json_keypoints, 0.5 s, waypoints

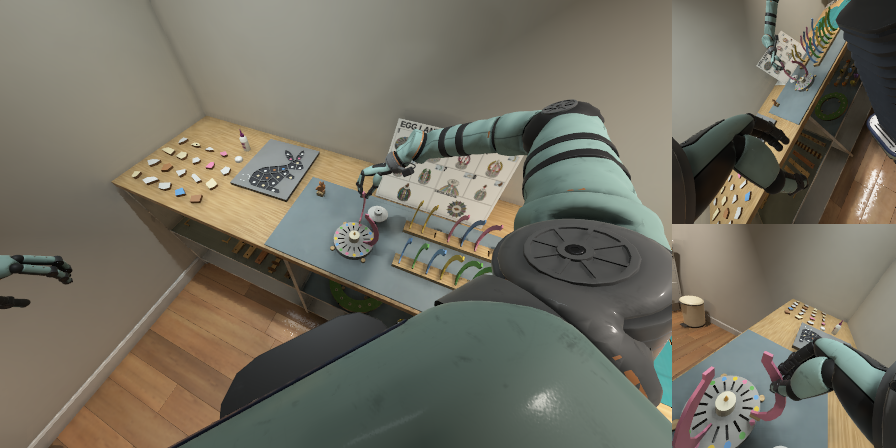R 453 -317 186, -25 35 -90, 77 64 3, 1, tips 12 34 105, 18 47 106, 3 48 105. L 383 366 334, 0 -2 -100, -34 94 -2, 46, tips 12 -10 104, 18 -69 106, 3 -69 106. Base. Head -25 55. Camera 59 -31 710, 52 -24 -82, -42 -91 0
{"right": {"points": [483.2, -359.0, 294.1, 444.9, -324.0, 185.3, 461.1, -310.4, 186.1], "thumb": [12.5, 33.9, 104.8], "index": [17.7, 47.0, 105.6], "middle": [3.0, 48.2, 105.1]}, "left": {"points": [382.9, 367.7, 454.5, 371.9, 396.8, 333.9, 394.5, 334.7, 335.0], "thumb": [12.4, -10.1, 104.5], "index": [17.8, -68.7, 105.7], "middle": [2.9, -68.8, 105.5]}, "base": [0.0, 0.0, 0.000], "head": [-0.438, 0.959]}

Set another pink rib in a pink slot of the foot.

{"right": {"points": [479.0, -357.2, 289.3, 441.7, -321.8, 180.5, 457.2, -309.0, 181.2], "thumb": [12.9, 38.2, 103.5], "index": [18.0, 44.3, 105.4], "middle": [3.2, 47.6, 104.9]}, "left": {"points": [382.5, 367.7, 454.5, 371.6, 397.0, 334.0, 394.3, 334.7, 335.0], "thumb": [12.6, -9.6, 104.4], "index": [17.7, -68.9, 105.7], "middle": [3.0, -68.9, 105.5]}}
